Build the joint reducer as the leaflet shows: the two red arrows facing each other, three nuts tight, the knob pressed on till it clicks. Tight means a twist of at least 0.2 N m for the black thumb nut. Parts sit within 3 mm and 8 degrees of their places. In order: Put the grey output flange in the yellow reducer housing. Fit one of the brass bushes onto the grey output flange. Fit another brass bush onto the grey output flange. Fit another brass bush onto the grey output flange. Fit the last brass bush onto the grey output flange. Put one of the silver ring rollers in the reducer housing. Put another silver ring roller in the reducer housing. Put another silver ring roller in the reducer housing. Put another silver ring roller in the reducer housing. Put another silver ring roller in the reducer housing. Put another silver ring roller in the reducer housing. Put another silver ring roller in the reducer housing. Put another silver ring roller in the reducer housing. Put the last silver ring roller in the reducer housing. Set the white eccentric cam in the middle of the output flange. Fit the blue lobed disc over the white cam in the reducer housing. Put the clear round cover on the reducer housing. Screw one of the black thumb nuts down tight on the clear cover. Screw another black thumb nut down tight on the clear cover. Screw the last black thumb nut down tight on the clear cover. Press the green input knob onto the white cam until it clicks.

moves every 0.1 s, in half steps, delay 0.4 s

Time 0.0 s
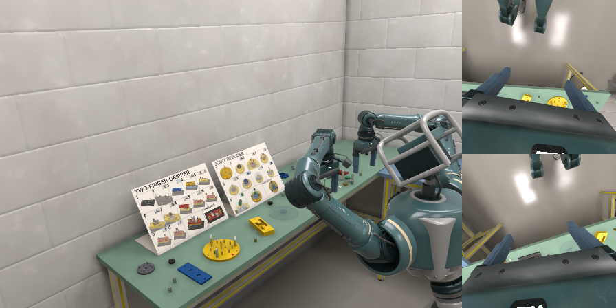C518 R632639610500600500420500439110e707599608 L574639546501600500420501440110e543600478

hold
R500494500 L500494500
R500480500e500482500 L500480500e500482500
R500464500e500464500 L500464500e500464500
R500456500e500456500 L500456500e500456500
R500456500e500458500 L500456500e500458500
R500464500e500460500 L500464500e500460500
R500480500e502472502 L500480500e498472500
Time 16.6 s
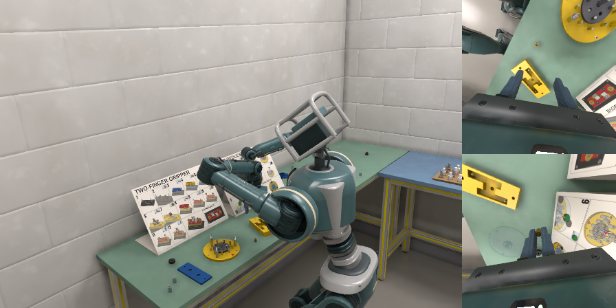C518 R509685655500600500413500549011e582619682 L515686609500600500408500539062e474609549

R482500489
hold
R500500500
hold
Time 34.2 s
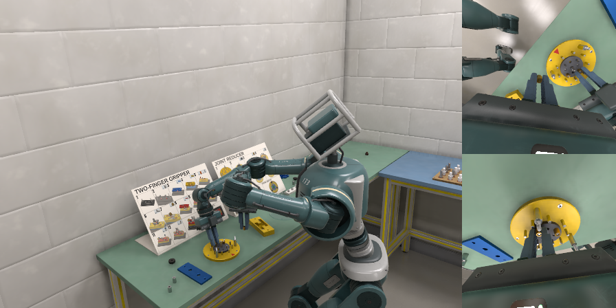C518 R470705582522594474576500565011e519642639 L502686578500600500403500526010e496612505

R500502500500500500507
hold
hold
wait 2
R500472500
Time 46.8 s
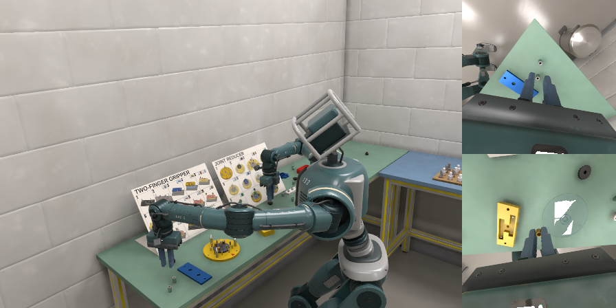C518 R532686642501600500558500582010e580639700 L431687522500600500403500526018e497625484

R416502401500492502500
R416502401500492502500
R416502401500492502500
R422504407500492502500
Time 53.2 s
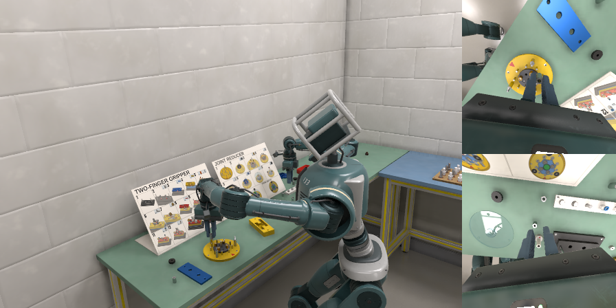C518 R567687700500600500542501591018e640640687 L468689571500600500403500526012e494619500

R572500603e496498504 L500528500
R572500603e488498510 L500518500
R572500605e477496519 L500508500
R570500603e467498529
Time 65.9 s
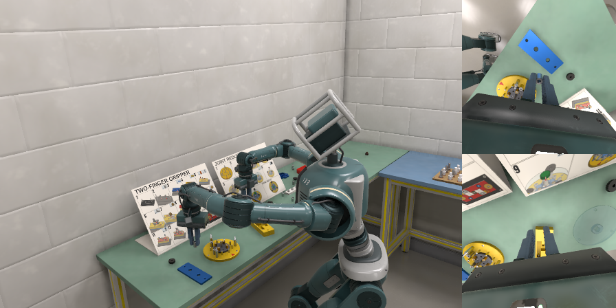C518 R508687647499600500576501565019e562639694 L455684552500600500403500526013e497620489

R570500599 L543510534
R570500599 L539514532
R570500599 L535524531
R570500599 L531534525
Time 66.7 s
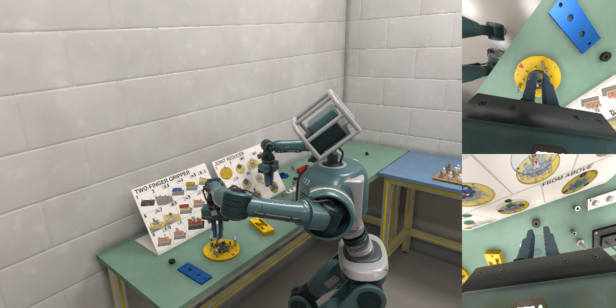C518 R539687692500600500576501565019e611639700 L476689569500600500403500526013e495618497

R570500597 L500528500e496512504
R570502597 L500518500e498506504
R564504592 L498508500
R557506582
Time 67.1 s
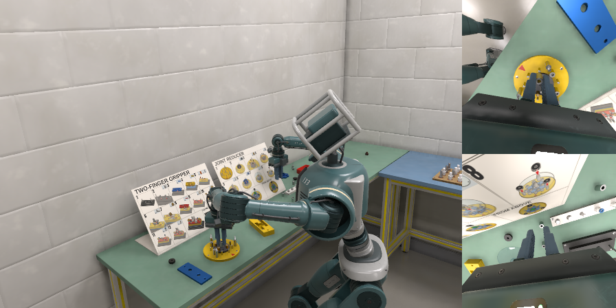C518 R554687715500600500576501565019e626639695 L477699571500600500403500526013e494621499

R549514570
R540524558
R526530539
R513528520
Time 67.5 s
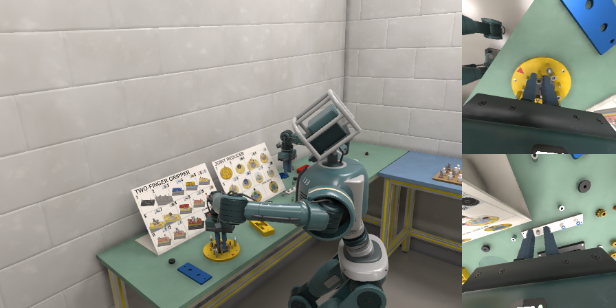C518 R569687735500600499576501565019e631639693 L477702571500600500403500526013e493623500

R504516508
R500506502
hold
hold
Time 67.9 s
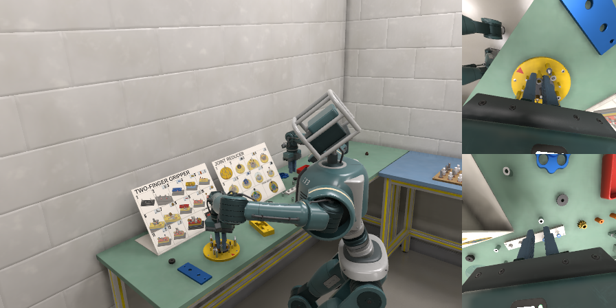C518 R576693747500600500576501565019e630639693 L477702570500600500403500526013e493623500

hold
hold
hold
R502516500 L500504500
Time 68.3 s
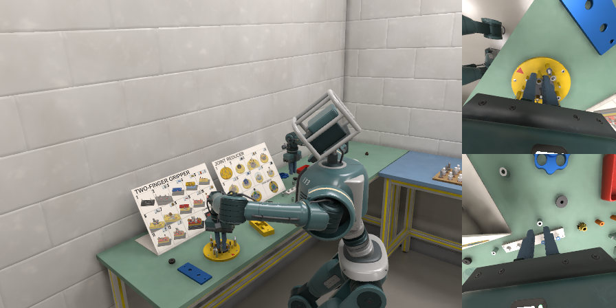C518 R577694747500600500576500565019e630639693 L477702570500600500403500526013e493623500

R504532498 L500508500
R504544498 L500510500
R502546500 L500512500
R500540500 L500518500
R500530500 L500520500
R500524500e498508502 L500516500
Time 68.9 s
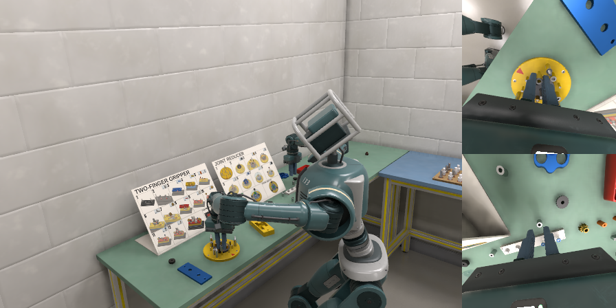C518 R577698747500600500576500565019e630639693 L477703570500600500403500526013e493624500

R500520500 L500512500
R500512500 L500508500
hold
hold
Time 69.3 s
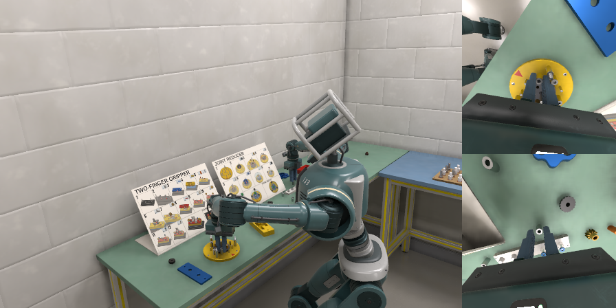C518 R577706747500600500576500565019e630639694 L477707570500600500403500526013e493626500

R500500500500500500481 L500502500500500500510
L500502500500500500506
hold
hold
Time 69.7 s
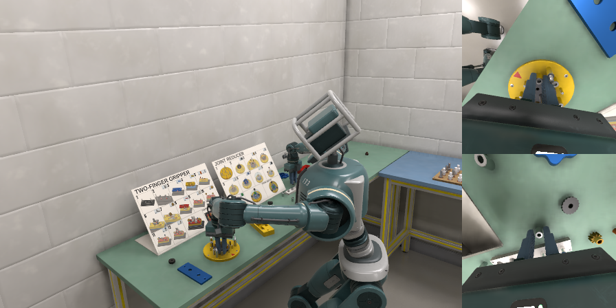C518 R577709747500600500576500565019e629640694 L477708570500600500403500526013e492627501

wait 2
R498472500 L500488498
R498442500 L500472498
R498418496 L502458500
R492406490 L502448500e506470498
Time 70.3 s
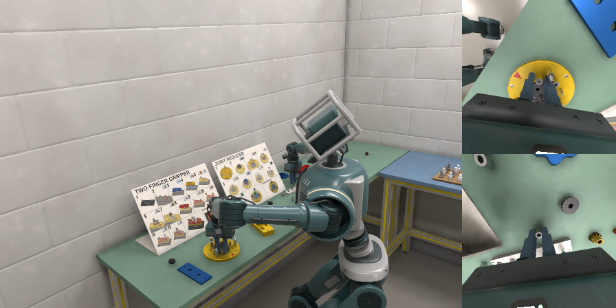C518 R577709747500600500576500565012e629640694 L477708570500600500403500526019e492627501

R477422469500498498500e504504500 L508448498
R464448447 L516454493
R451470430498498500500 L526468489
R443486420498496500500 L532478487
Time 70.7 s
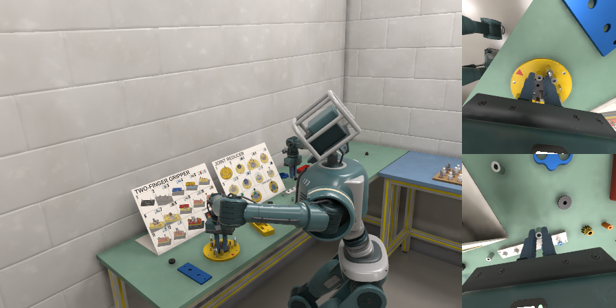C518 R577698747499600500576500565012e631639693 L477703570500600500403500526019e493625500

R434496410498496500500 L537484485
R430500403498496500500 L539484484
R430500399500496500500 L539486484
R428500399500496502500e463506517 L541486484e511482484
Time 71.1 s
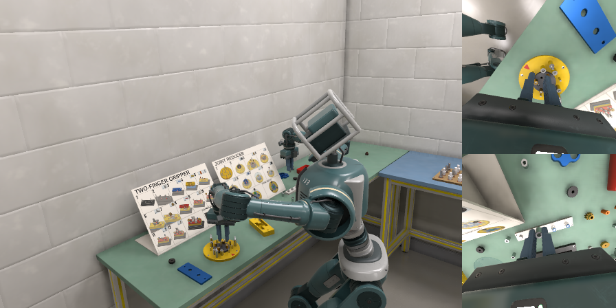C518 R570685736500600500575500566012e631639693 L481693569500600500403500526019e495619497

R428500401498496502500e451508520 L539488484
R430500401498496500500 L534490487
R430500401498496500500 L524494489
R428500401498496500500 L516496493
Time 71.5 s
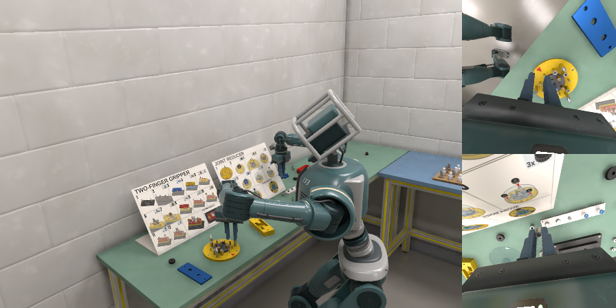C518 R555684715501600501573499568012e627638695 L489689566500600500403500526019e497616492

R428500401500496500500 L508498498
R430500401500496502500
R430500399498496502500e394498504
R430500401498496500500e388494494 Le500496502
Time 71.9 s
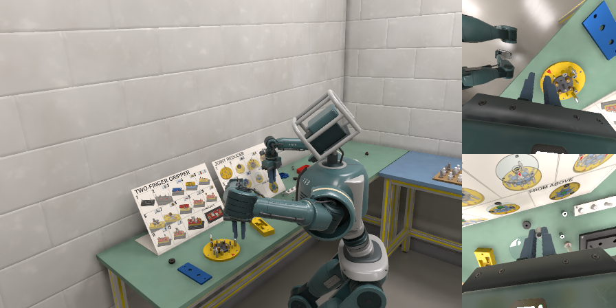C518 R540684692500600500571500570012e614639699 L497687563500600500403500526019e499614489

R430502403500496500500e385496484
R430500401500496502500e385500474
R428498401500496502500e387498464
R428500401500494500500e388498454
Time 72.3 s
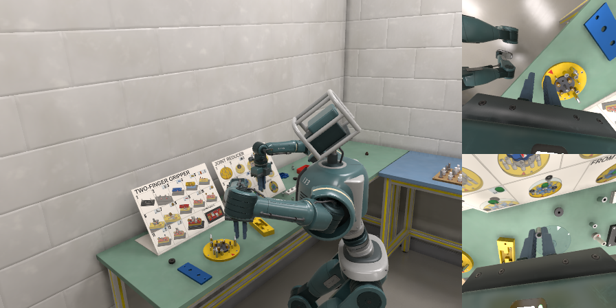C518 R524684669500600500569500573012e592640701 L498687562500600500403500526019e499613488

R430502401e394494444
R430500401498496502500
R430498403498496502500
R430500403500496502500
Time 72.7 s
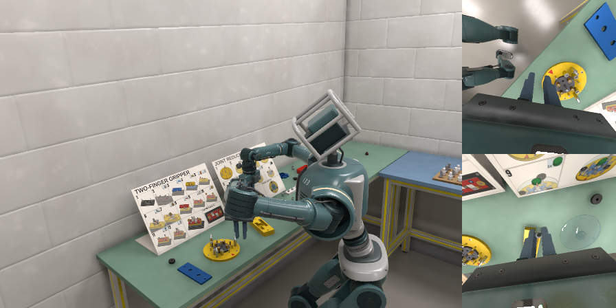C518 R509684647500600500566500575012e566639696 L498687562500600500403500526019e499613489

R428502401500496502500
R430502405500496502500
R437506412500496502500 L502500500
R443512422500496502500
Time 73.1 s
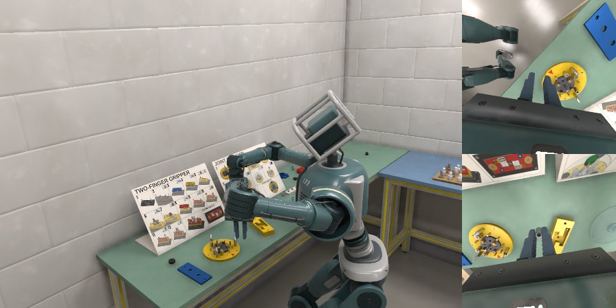C518 R494684624501600500564500577012e543638681 L498687562500600500403500526019e499613488

R451526436
R460538450498498502500
R475540471
R490536490
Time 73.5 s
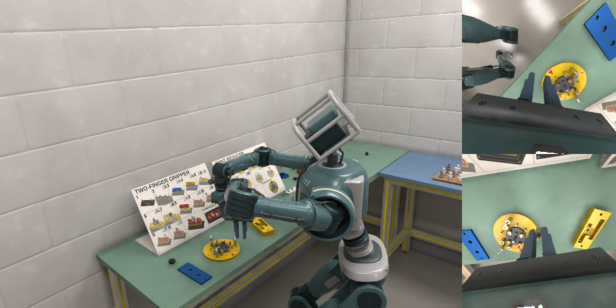C518 R479685603501600500562499579012e527638660 L498687562500600500403500526019e499613489

R498520500
R500506502
hold
hold
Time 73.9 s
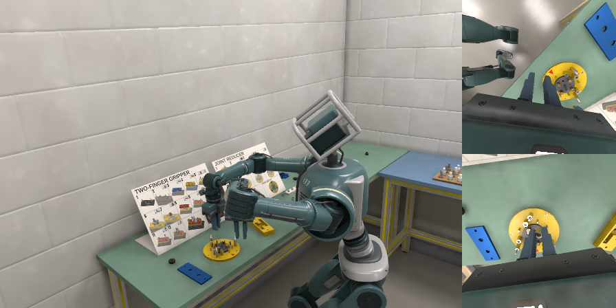C518 R471692591500600500560500580012e521641647 L498687562500600500403500526019e499613489

R500500500
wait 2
R500520498
R502536498
R502536498
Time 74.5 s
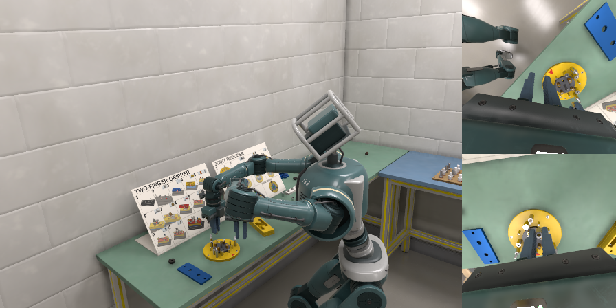C518 R471694591500600500560500580012e521642647 L498687562500600500403500526019e499613488

R500526500
R500524500
R500524500
R500520500
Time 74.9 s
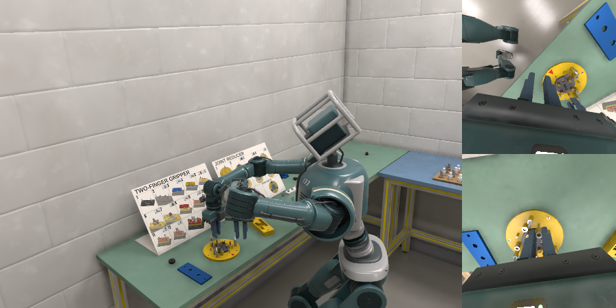C518 R471699590500600500560500580012e521644647 L498687562501600500403500526019e499613488

R500514500
R500508500
hold
hold
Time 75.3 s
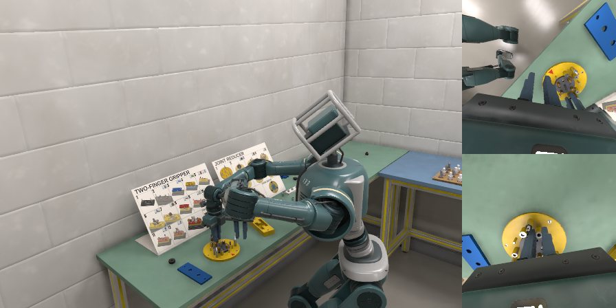C518 R471705590500600500560500580012e522647647 L498687562500600500403500526019e499613488

R500502500500500500510
R500502500500500500507
hold
hold
hold
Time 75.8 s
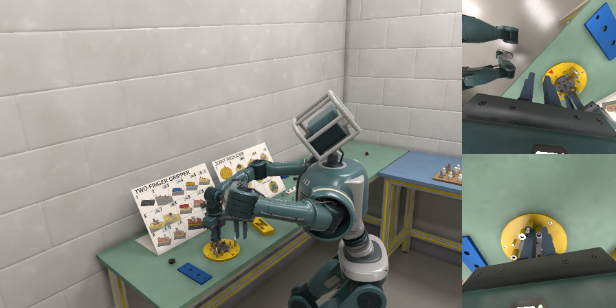C518 R471706590500600500560501580012e522648647 L498687562500600500403500526019e499613488

hold
R500474500
R500444502
R506424512
R517420523 L498500502
R530440545 L496500512
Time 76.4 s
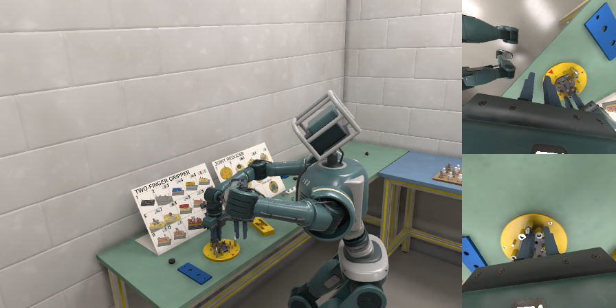C518 R471706590500600500560500580019e522648647 L498687562500600500403500526019e499613488

R542464562500500498500 L495500524
R553480578 L491500538
R561488586 L488500551
R566492596 L484500561
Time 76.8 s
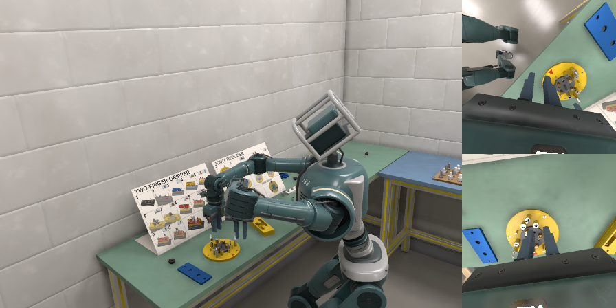C518 R473691593499600500560501580019e522641650 L498687562500600500403500526019e499613489

R568494599 L483500567
R570496599 L483500571e491500570
R570496599 L483500571e495500570
R570494599 L483500571
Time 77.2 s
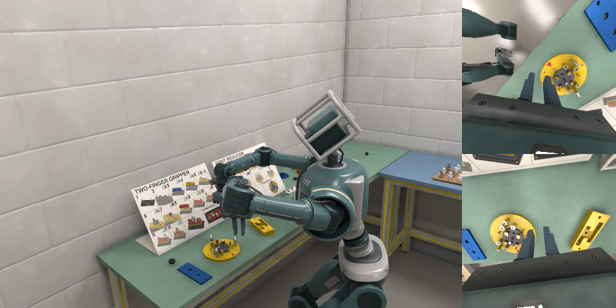C518 R484685610500600500560501580019e532639668 L496687570501600500403501526019e497614497

R570494599 L483500569
R570494601 L481500569
R570496599 L481500571
R568496599 L483500569
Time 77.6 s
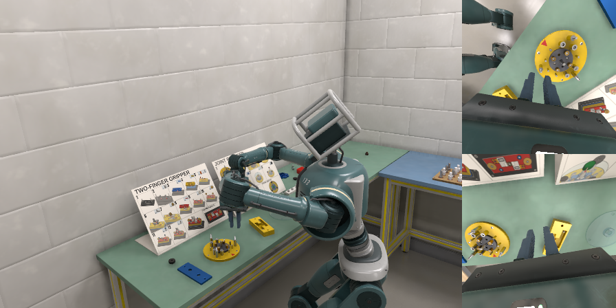C518 R498684632499600500560501580019e550638687 L492687586501600500403501526019e495614512

R568494599500500498500 L485500567e515510567
R568494599 L486498561
R568494595 L486500553
R561494586 L488500543
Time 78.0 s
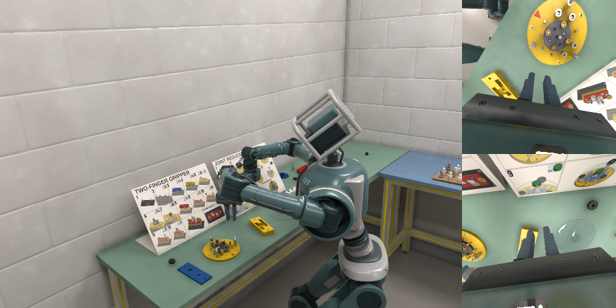C518 R514683654499600500560501580019e574639699 L488687602501600500403501526019e495618527

R551494574 L491500534
R536496553 L493500524
R523498535 L495500516
R511500518 L496500508
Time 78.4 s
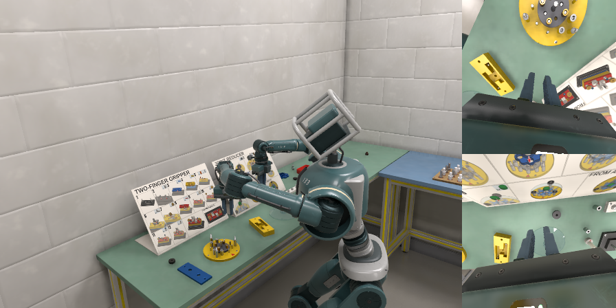C518 R529682677500600500560501580019e599639701 L485687615501600500403501526019e498621541

hold
L500500500
hold
B500500499
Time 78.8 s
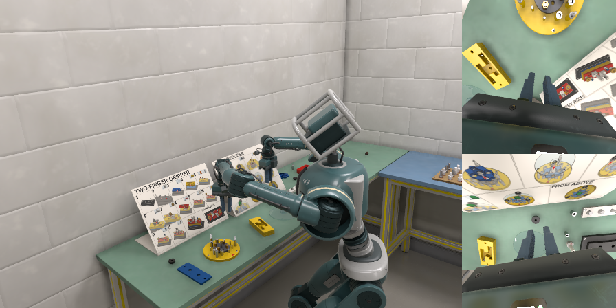C518 R537681689500600500560500580019e611639700 L483687621500600500403500526019e501623547

B498497494
B494491483
B489485471
B485480460
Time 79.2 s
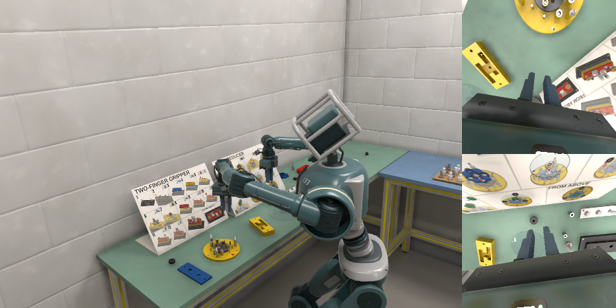C518 R537681690500600500560500580019e611639700 L483687621500600500403500526019e501623548

B482475451
B479471443
B477469438
B476468436
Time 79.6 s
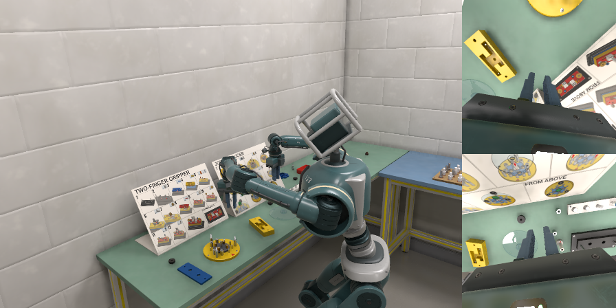C518 R550681697500600500565500576019e621639702 L491687632500600500405500532019e503623555

B475468435
B476469437
B478471441
B480473447
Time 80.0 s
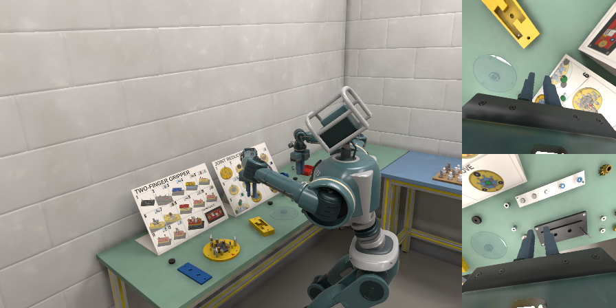C518 R587681713500600500578500563019e656639704 L518687659500600500413500549019e515623580

L498500500500500500500 B483477455
B487483465
B492488476
B496494488
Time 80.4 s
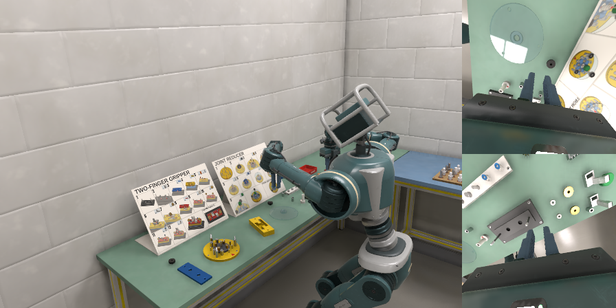C518 R629681721500600500588500547019e696639700 L551687682500600500423500564019e533623606

hold
hold
hold
hold
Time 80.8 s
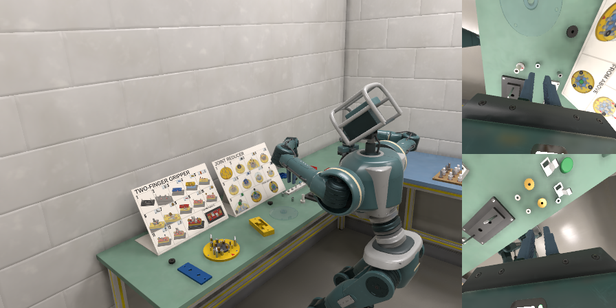C518 R651681723500600500593500538019e719639694 L569687691500600500430500571019e547623619

hold
hold
R502500504
R517504521
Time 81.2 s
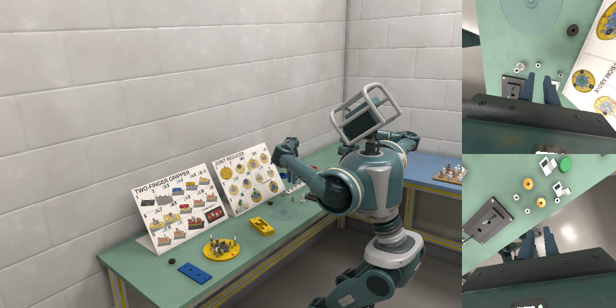C518 R651681723500600500593500538019e719639694 L569687691500600500430500571019e547623619

R534506545
R553510568
R567512587
R574512595
R572512595
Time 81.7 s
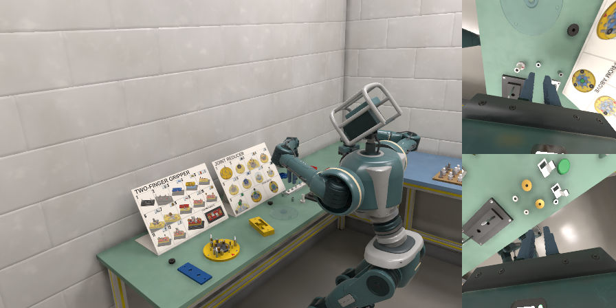C518 R652681725500600500593500538019e720639693 L569687691500600500430500572019e547623619

R565514588
R559516580
R553520570502500498500
R544524558
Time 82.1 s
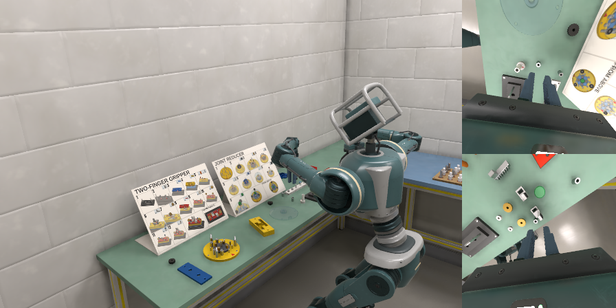C518 R666683743500600499593501538019e721639692 L569687691500600500430500572019e547623619

R530528539
R515528521
R506516510
hold
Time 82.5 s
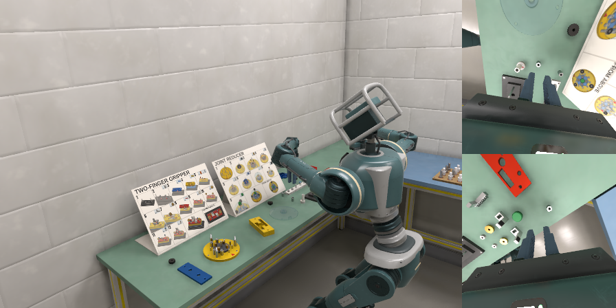C518 R679687761500600499593501538019e717640696 L569687691500600500430500572019e547623619

hold
hold
hold
hold
